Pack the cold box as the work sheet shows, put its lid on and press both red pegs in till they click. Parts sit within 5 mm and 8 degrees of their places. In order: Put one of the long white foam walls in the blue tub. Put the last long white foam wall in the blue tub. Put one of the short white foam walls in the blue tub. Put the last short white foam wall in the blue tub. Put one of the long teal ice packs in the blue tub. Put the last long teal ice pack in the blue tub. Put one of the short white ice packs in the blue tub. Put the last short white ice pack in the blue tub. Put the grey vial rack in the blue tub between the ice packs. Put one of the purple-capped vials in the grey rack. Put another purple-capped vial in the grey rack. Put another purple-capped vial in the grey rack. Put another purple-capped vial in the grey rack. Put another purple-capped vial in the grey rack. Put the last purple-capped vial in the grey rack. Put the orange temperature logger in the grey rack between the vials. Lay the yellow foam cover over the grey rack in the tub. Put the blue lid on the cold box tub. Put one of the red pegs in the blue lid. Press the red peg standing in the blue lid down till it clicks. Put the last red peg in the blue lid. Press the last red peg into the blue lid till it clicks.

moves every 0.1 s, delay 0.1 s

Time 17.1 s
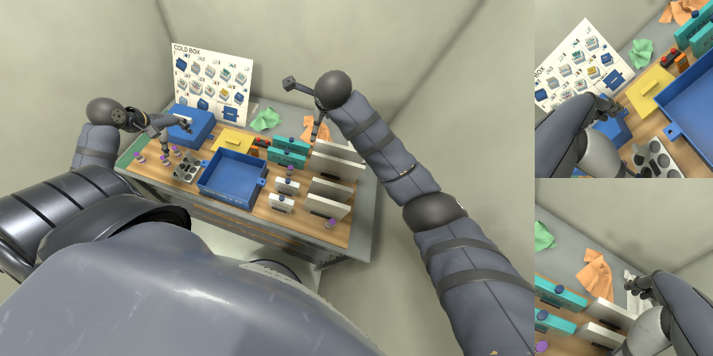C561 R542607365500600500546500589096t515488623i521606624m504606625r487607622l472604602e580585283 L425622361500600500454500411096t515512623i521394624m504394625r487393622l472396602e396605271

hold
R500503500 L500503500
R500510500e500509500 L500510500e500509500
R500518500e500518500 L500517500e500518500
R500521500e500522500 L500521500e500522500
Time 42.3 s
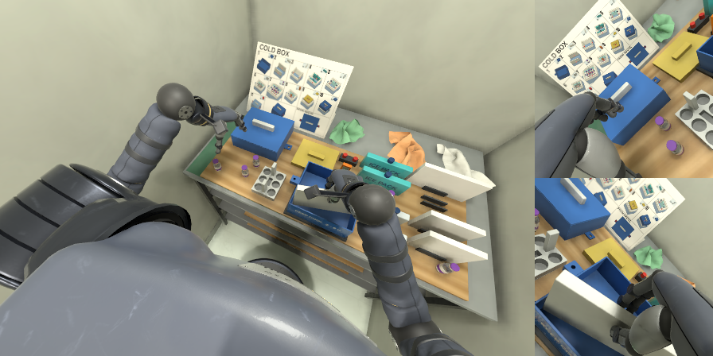C561 R547625313499600503521498598013t515531624i524559625m506559625r490542556l478542551e578623231 L473612356500600500439500421096t515512623i521394624m504394625r487393622l472396602e404606296

R495507489499515500500
R494512489497512500500
R494517491495507502500
R496519494495503503500
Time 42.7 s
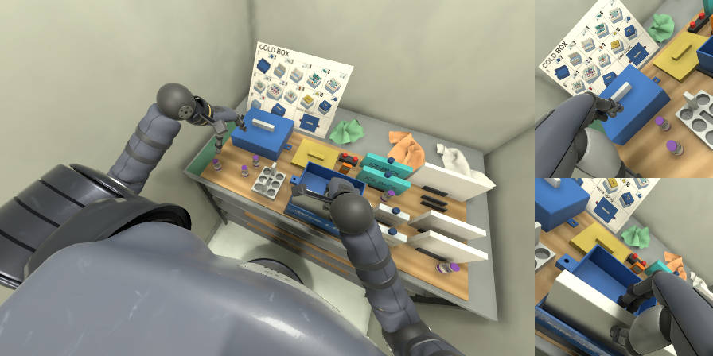C561 R544629307498600500544501590013t515531624i524559625m506559625r490542556l478542551e572625229 L472612356500600500439500421096t515512623i521394624m504394625r487393622l472396602e404606296

R499517496
R500513497499500500500
R499507498
R499502499
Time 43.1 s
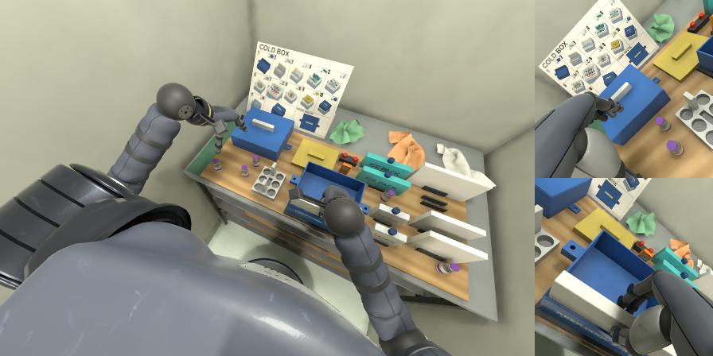C561 R544635306496600496545505589013t515531624i524559625m506559625r490542556l478542551e571626226 L472612356500600500439500421096t515512623i521394624m504394625r487393622l472396602e404606296

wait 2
Rt501513496i499493498m500495498r500501500
R500499500t500505499i500498499m500498499
Rt500499500i500501500m500501500r500499500
R500497500t500498500i500502500m500502500r500499500
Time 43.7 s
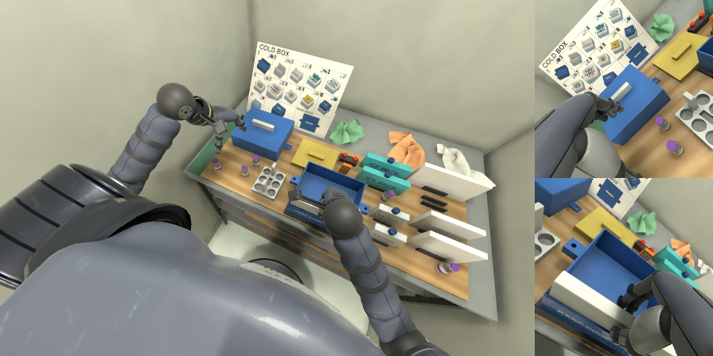C561 R543636306497600496545505589014t515530624i524559626m506559625r490543556l478542551e572626226 L472612356500600500439500421096t515512623i521394624m504394625r487393622l472396602e404606296

R500484500t500497500i500503500m500503500
R504472501t500496500i500504500m500504500
R520474505t500489500i500514500m500513500r500500503l501498503
R538483510500500499500i500514500m500514501r500499503l500499503
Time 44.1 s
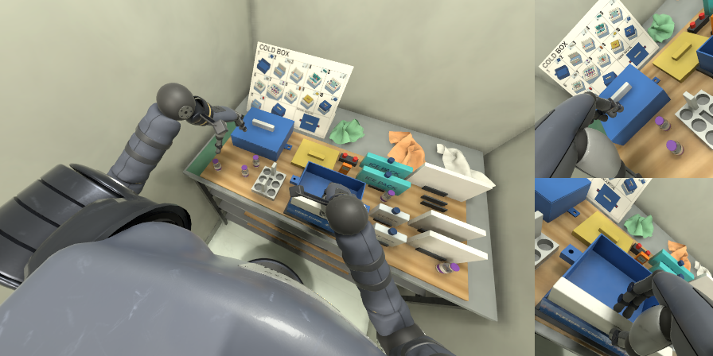C561 R544629306497600496545505589021t515527624i524562625m506562625r490542556l478542551e571625230 L472612356500600500439500421096t515512623i521394624m504394625r487393622l472396602e404606296

R550492513r500499507l501498506
R554498514501500500500m500504500l500499504e531491496
R553501513e530490493
R552502513r500500502l500500502
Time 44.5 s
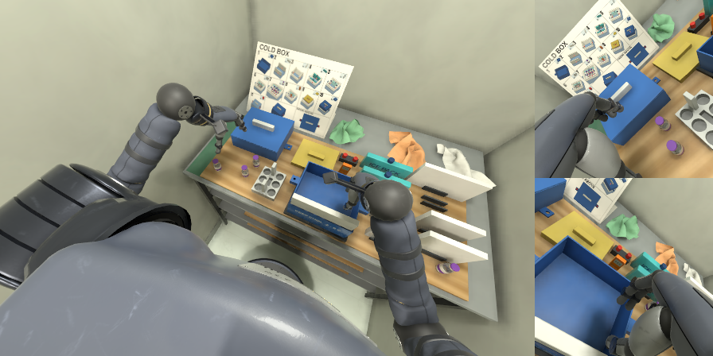C561 R567625312497600497545504589044t515517624i524576625m506576625r490540563l478540557e584621230 L472612356500600500439500421096t515512623i521394624m504394625r487393622l472396602e404606296

R552501513501500499500r500500502
R552501512r500500502
R552503513l501500501
R552504514
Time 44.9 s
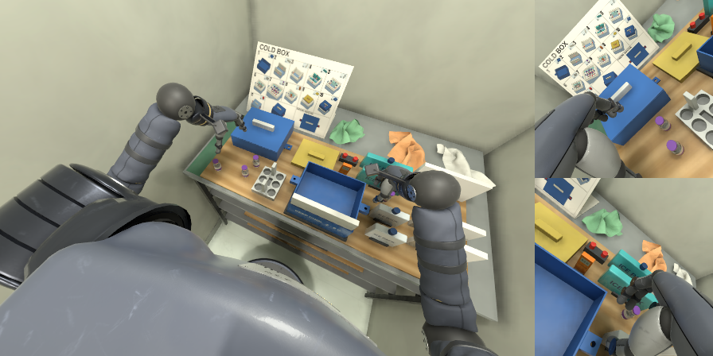C561 R590626317498600497545504589044t515517624i524576625m506576625r490540565l478540558e594616228 L472612356500600500439500421096t515512623i521394624m504394625r487393622l472396602e404606296

R552503514501500499500
R552502514
R552501513
R553501512501501499500
